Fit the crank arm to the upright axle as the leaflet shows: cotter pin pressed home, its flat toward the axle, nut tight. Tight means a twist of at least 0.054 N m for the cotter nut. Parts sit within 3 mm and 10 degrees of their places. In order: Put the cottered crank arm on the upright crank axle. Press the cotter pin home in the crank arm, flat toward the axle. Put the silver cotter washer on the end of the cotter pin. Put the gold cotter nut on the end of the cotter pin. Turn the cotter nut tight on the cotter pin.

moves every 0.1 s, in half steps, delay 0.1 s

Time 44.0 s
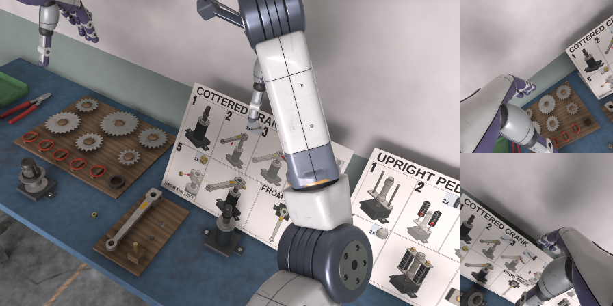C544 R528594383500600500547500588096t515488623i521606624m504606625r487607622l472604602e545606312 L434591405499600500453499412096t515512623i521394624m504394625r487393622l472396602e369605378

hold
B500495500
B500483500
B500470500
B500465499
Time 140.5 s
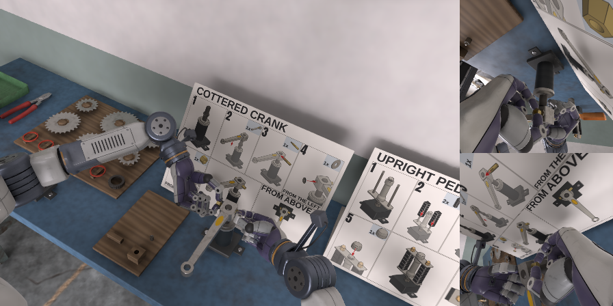C544 R522664371411500546535564568000t517535606i519555608m506545562r490543556l478542551e577662252 L514663374587501450524411539001t518466606i519443608m507456566r490459559l479459554e405651370

L502498499t499499500i501504498
Lt499498500i501505498
Li501506497m500500499r500499499l500500499
R500498500500498500500 Lt500498499i500504498
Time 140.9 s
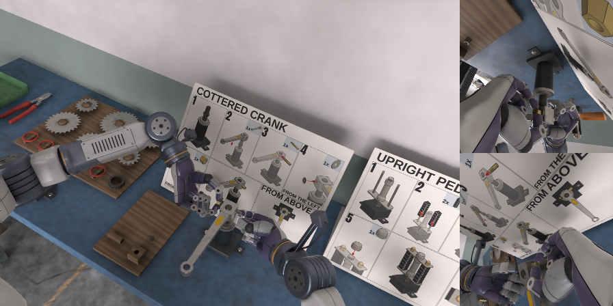C544 R522664371411500546535564568000t517535606i519555608m506545562r490543556l478542551e577662252 L514663374587501450524411539001t517466606i519443608m507456566r490459559l479459554e405651370

Lt500499499i500501499r500500499
Lt500501500i500499500m500500501r500501501l500500501
L502500499502502499500t500504501i500497500
Lt500505500i500497500
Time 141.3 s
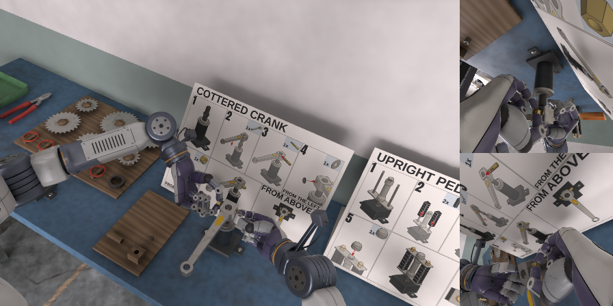C544 R522664371411500545534564568000t517535606i519555608m506545562r490543556l478542551e577662252 L514663374587501450524411539002t517466606i519442608m507456566r490459559l478459553e405651370

L499500498500500500500t500502500
Li500497500m500500502r500500501l500500501
Li499498500m500501504r500500502l501501503
Lt501495500i500505500m500501507r500501506l501502506
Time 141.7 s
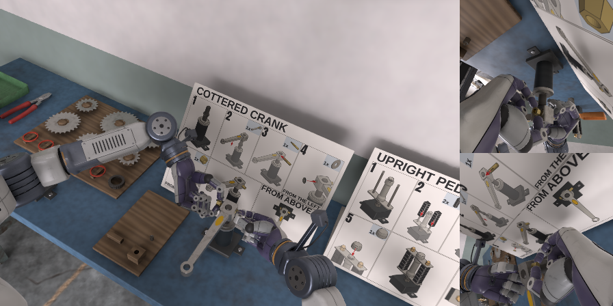C544 R522664371411500545534564568000t517535606i519555608m506545562r490543556l478542551e577662252 L514663373587501450523411538007t517469606i519439608m507456567r490459560l478459554e405651370

Li500505500
L498500501t500496500i500505500
L498500501502500499500t500501500i500501500
L498500501507500495500t500500498i501503498l500499499
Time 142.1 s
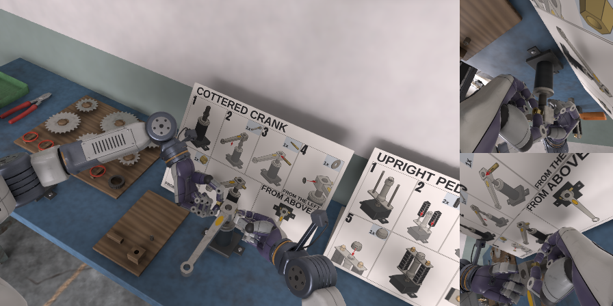C544 R522664371411500545534564568000t517535606i519555608m506545562r490543556l478542551e577662252 L514663373587501450523411538001t518466607i518442608m507457574r490460566l479461560e405651370

L500502500541500478500t501497497i501505496m500500497r500500497l500500498
L499502503576502457500t501494497i501507496l501500497
L498502501593502446500m500500497r500500497l501500497
L499502503598502444500t500494498m500500497r500500497
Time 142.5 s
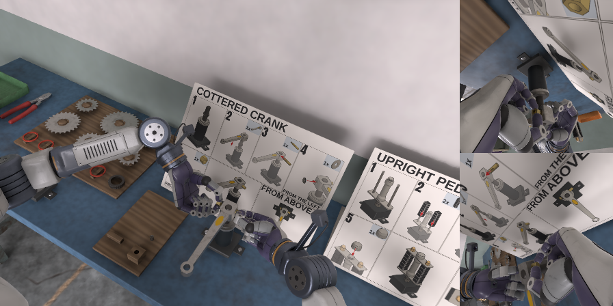C544 R522664371411500545534564568000t517535606i519555608m506545562r490543556l478542551e577662252 L514663373586502450508401511000t518466605i519443607m507457571r490460563l479461558e399652369

L499500503598502444500i501507498m500500497r500500497l500500497e433530473
L501500502598502442500i501507497m500500497r500500497e442536467
L501500502598502442500t500494497m500500497r500500497l500500498e455542462
L501500502595500445500t500493497m500500497l500499498e466542462
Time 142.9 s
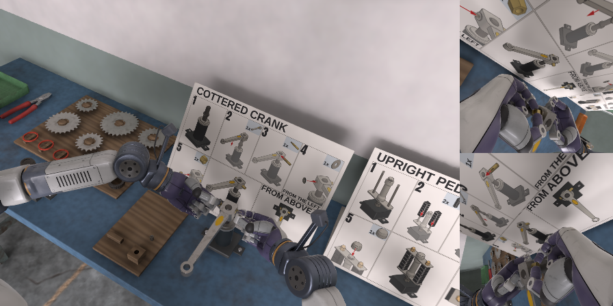C544 R522664371411500545534564568000t517535606i519555608m506545562r490543556l478542551e577662252 L514664374586502449469422445000t518465606i519444608m507457568r491460560l479461554e386659363

L498500501572500459500e479528474
L498500501545500473500t501493497m500499498r499499498l500499498
L500500500531500479500
R499500498 L500500500529500482500
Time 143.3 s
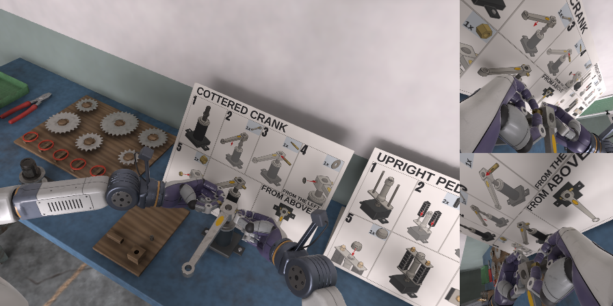C544 R522664371411500545534564568000t517535606i519555608m506545562r490543556l478542551e577662252 L515664374586503449452473417000t517465606i519444608m507457565r490460558l479460552e381665358

L502500499529500482500m500499498r500498499l500499499e498446533
L501500502529500482500
L499500503521500487500t501497499i501504499m500499500r500499500
Lt500499500i500500501m500501501r500501500l500501501
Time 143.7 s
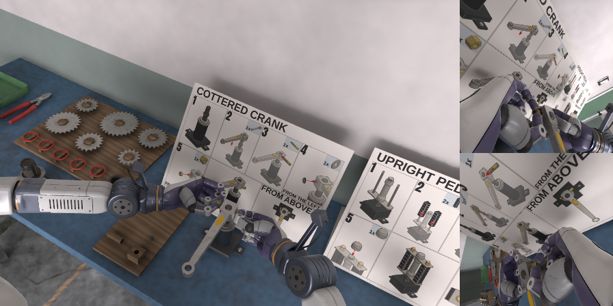C544 R522664371411500545534564568000t517535606i519555608m506545562r490543556l478542551e577662252 L515664374586502450450499414000t517465606i519444607m507455563r490458556l478459551e381655364

L500500500493500505500t500502500i500498500
L503498497477500513500t500504500i500496499m500501501r500501500e496548474
L500500496469500519500t500504500i499496499e499570460
L497502499467500520500t500502500e502556467
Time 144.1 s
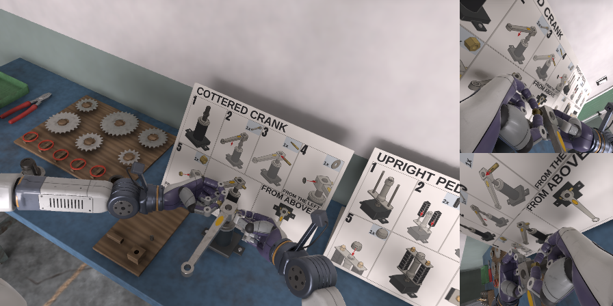C544 R522664371411500545534564568000t517535606i519555608m506545562r490543556l478542551e577662252 L515664374586502449450495414004t517467606i519442608m507456564r490459556l478460552e381657363

L496500501467498520500t500499500i499497500m500500504r500501502l501501502e505526485
L498500501465498520500t500499500m500500506r500501506l501501505e506506498
L500498500447498529500m499500506r500500505e511488513
L501498497424500543500m499500506r500500503
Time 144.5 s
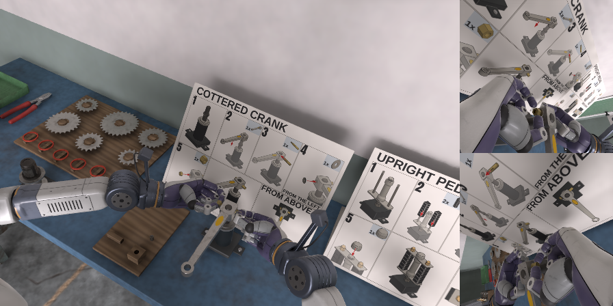C544 R522664371411500545534564568000t517535606i519555608m506545562r490543556l478542551e577663252 L514664374586502450453466418007t517469607i518438607m507456568r490460559l479461554e381665358

L499498496407500554500r500500502l500500502
L499500498404498557500r500500502
L499498498402498558500r500500502l500500502
L501496497400500557500t500498500i500502500m500500501r500500503l500500502
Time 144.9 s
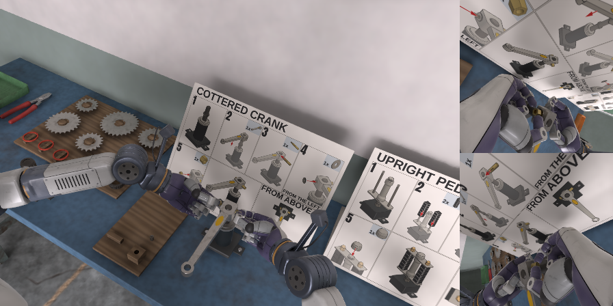C544 R522664371411500545534564568000t517535606i519555608m506545562r490543556l478542551e577663252 L514664374587501450477413457007t517469607i518437608m506457573r490460563l479461558e388658365

L499494498402500556500t500495500i500505500e572464525
L500496500404500555500e575468520
L500496500430500541500t500501500i500505500
L502500499469502519500i500505500
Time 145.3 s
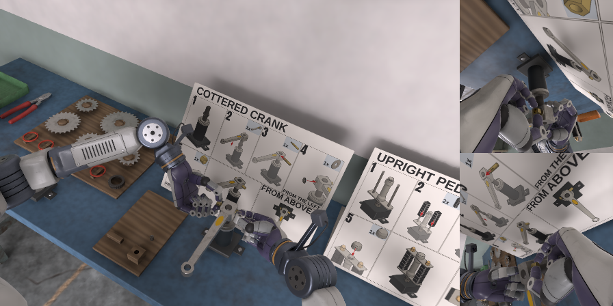C544 R522664371411500545534564568000t517535606i519555608m506545562r490543556l478542551e577662252 L514663374587501450517405527002t517466607i518440608m506457574r490460566l479461559e402651370

Li500505500
Lt500499499i500501499
L500498500t501496498i501503497m500500498r500499498l500500498
Lt501493497i501505496m500500497r500500497l501500497
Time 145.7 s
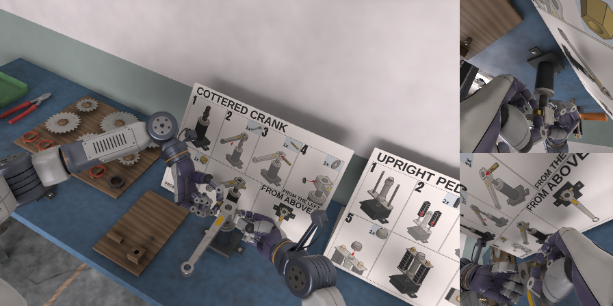C544 R522664371411500545534564568000t517535606i519555608m506545562r490543556l478542551e577662252 L514663374586501449525412540003t517468607i518443609m506457574r490460566l479461559e406650370

L500498500503500497500m500500497r500500497
L500500500535500480500t500494498i501507497m500500497r500500497l501499497
L500502500574500458500m500500497r500500497
L499502503595502445500m500500497r500500497l500500498
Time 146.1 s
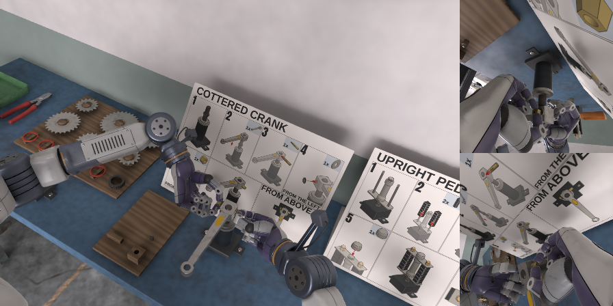C544 R522664371411500545534564568000t517535606i519555608m506545562r490543556l478542551e577662252 L514663373586501450519407531000t518465606i519443607m506457570r490460562l479461556e404651370

L499502503600502443500m500500497r500500497l500500498
L501502502600502443500m500500497l500500498
L501502502598502442500t501494497m500500497r500499497l500499498e442536467
L501502502598502442500e451540463
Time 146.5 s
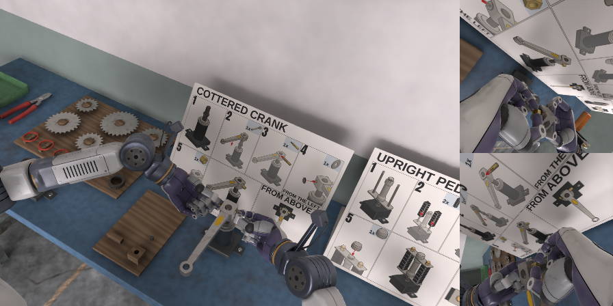C544 R522664371411500545534564568000t517535606i519555608m506545562r490543556l478542551e577662252 L514664374586502449480410462000t517465606i519444608m506457566r490460559l479460553e389657365

L501500502595502445500m500499498l500499499e464542463
L498500501574500458500r499499499l500499499e478530472
L498500501547500471500
L500500500532500479500
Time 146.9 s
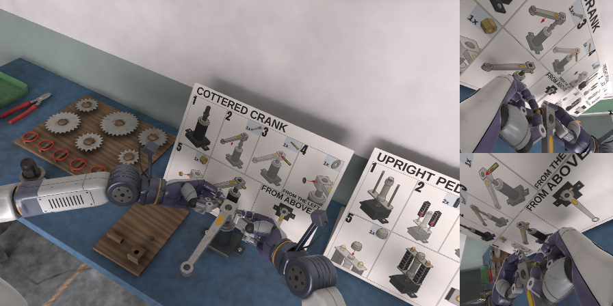C544 R522664371411500545534564568000t517535606i519555608m506545562r490543556l478542551e577662252 L515664374586503449453464419000t518465606i519444608m506456564r490459557l479459552e382665359

L500500500529500482500m500499499r500499499
L502500499529500482500e497454529
L501500502529500482500e500428543
L498500501523500487500t500497499i500504499e504444533
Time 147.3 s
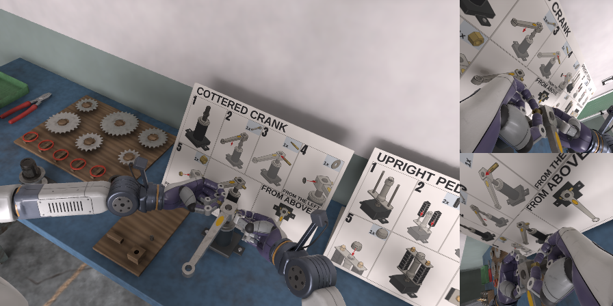C544 R522664371411500545534564568000t517535606i519555608m506545562r490543556l478542551e577662252 L515664374586502449450491414000t518465606i519444607m506455563r490458556l478458551e381661361

Lt500499500i500501500
L500500500491500506500t500502500i500498500
L502498495472500515500t500504501i499496500
L500500496459500522500t500504499e500568461
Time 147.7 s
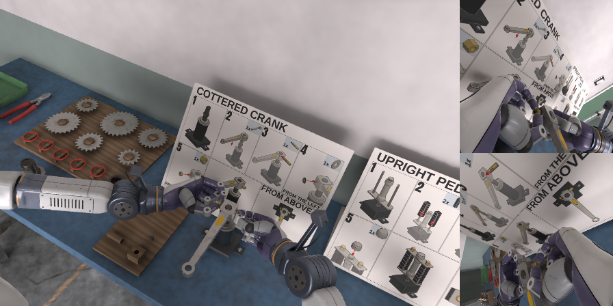C544 R522664371411500545534564568000t517535606i519555608m506545562r490543556l478542551e577663252 L515664374586502450450500414002t517466607i518443608m506455563r490458556l478458551e381654364

L494504500455498527500t500502500e501530480
L497500503450498531500t500499499i500499499
L499500498432498540500t500499500i500498499m500501505r500501504l500500502
L501498497415498551500m500502507l500501503
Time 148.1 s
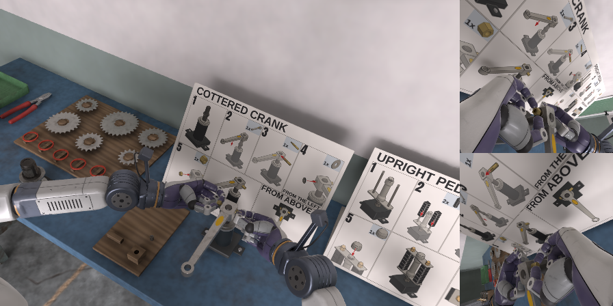C544 R522664371411500545534564568000t517535606i519555608m506545562r490543556l478542551e577662252 L514664374586502449454463420007t517469606i518439608m506455563r490458556l478458551e381663359

L501498497405498555500i500499500m500502507r500503505l501502506e539456538
L499496498402500556500m500500506r500501505
L499496496401500559500m500500505r500500504l500500503
L500496496401500559500t500495500i500505500r500499504l500501503
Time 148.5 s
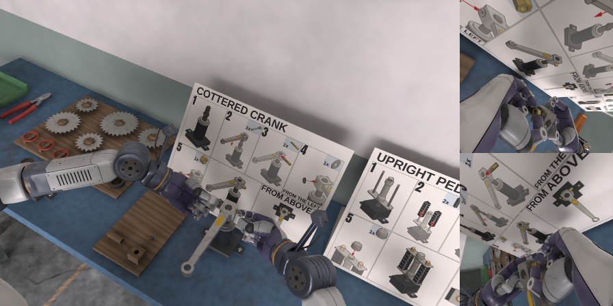C544 R522664371411500545534564568000t517535606i519555608m506545562r490543556l478542551e577663252 L514664374587501450480409464006t517469606i518438607m506457571r490460562l479460557e389656366

L501496497402500558500
L502496499412500550500
L502498499443500531500t501502500i501505500
Lt501501499i501502499
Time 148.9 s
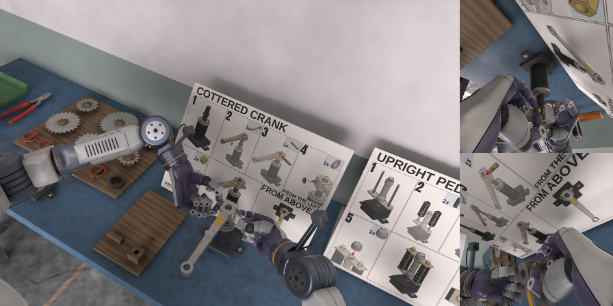C544 R522664371411500545534564568000t517535606i519555608m506545562r490543556l478542551e577662252 L514662373587501450520407532001t517465606i518441608m506457574r490459566l479461560e403650370

L500500500t501497498i501503498m500500498r500500498l500499498
Li500503497m500500497r500500497l501500497
L501500502509500496500t500499499i500501499m500500497l501500497
L500502500544502476500t500498499i500503499m500500497r500500497l501500497
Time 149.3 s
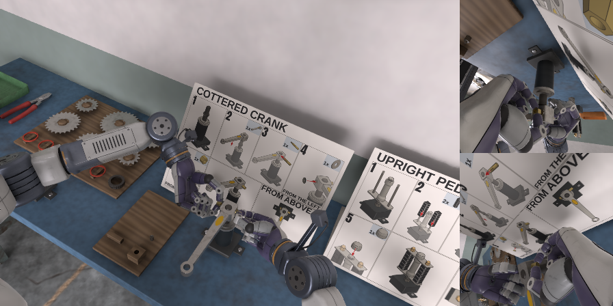C544 R522664371411500545534564568000t517535606i519555608m506545562r490543556l478542551e577662252 L515663373587501450524412540001t518466606i519443607m506457572r490459564l479461558e406650370

L498502501580502453500t500498500m500500497r500500497e434510492
L498502501596502445500m500500497l500499498e423516485
L499502503600502443500t500497499m500500497r500499497e427526477
L501502502598502442500i501504498m500500497l500499498e436534469
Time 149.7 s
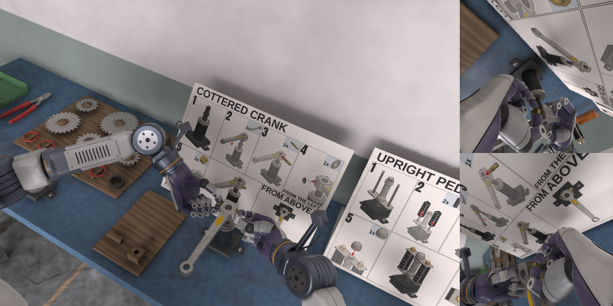C544 R522664371411500545534564568000t517535606i519555608m506545562r490543556l478542551e577663252 L514663373586502449498400493001t518466606i518443608m506457568r490460561l479461555e395652369

L501500502599502441500t500496498i501505498m500500497r500499497e443540464
L499500503598500442500t501495498m500499498l500499498e455542462
L499500503593500446500i501506497m500499498
L499500503577500455500t501494497r499499498l500499499
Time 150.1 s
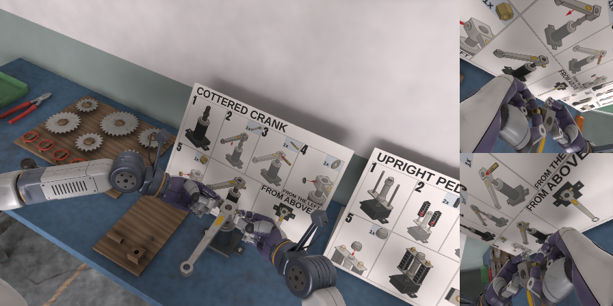C544 R522664371411500545534564568000t517535606i519555608m506545562r490543556l478542551e577662252 L515664374586502449461439431000t517465606i519443608m506456565r490458558l479459553e383660362

L500498500559502464500i501508496m500499499l500499499
Rt502505498i502493496 L501498502550500469500t500494497m500499499
L500500504544498474500t500496498i501505498e502450532
R499498498 L499500503525500486500t500499500i500501500m500501500e504470520
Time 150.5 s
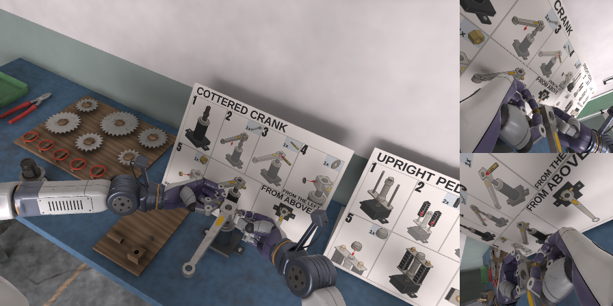C544 R522664371411500545534564568000t517535606i519555608m506545562r490543556l478542551e577662252 L515664374586502449450490414000t517465606i519444607m506455563r490458556l478458551e381660361

L500500500500500500500t501501500i500498500m500501501r500500501l500501501e501498502
L501500497470500516500t501503500i500496500e497536477
L499500498449500529500t501504501e501548470
L497502499439498535500t500503501e505534481
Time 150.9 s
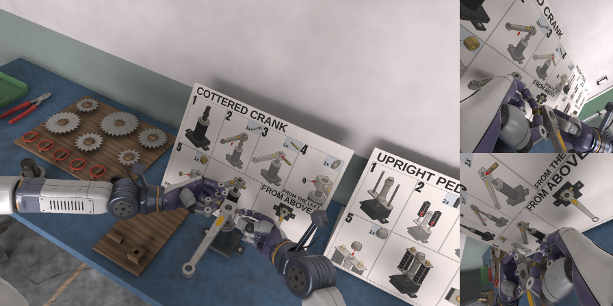C544 R522664371411500545534564568000t518535606i520555608m506545562r490543556l478542551e577662252 L515664374586502449450493414003t518467606i519442608m506456564r490458557l478459552e381659362

L498502501427498544500t500500499i500498500m500500503r500500502l501500502e516506502
L499500498413498552500t499499499i499498500m500500506r500502503l501502503e527478524
L499498496404498555500m500501507r501503504l501503503e538460537
L499500496404498557500m500501505r500502504l501502503
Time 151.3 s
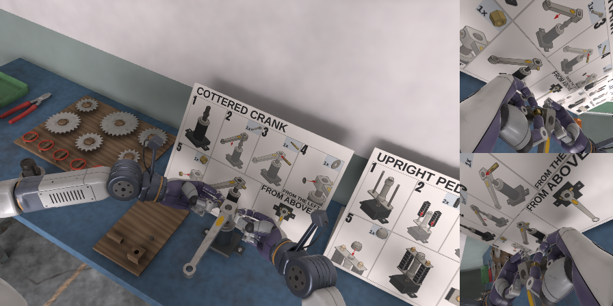C544 R522664371411500545534564568000t518535606i520555608m506545562r490543556l478542551e577662252 L515664374586501450462436433007t518469606i518438608m506456567r490458559l478460554e384661361

L499498496402500558500m500500502r500501503l500500502
L499496498402500558500t501496500i501505500m500500503r500499505l500499504
L499494498400500557500t501495500
L500496500405500555500t500499500i500505500r500499502
